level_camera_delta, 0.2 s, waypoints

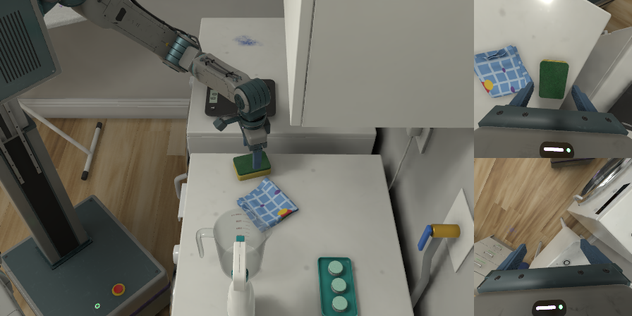R -308 922 240, 0 100 0, 73 0 69, 110. L 17 1031 899, -1 100 0, -27 0 96, 77. Camera 1102, -2 76 65, 100 2 0

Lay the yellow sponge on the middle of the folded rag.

R500500500500500500500 L499531500500500500500
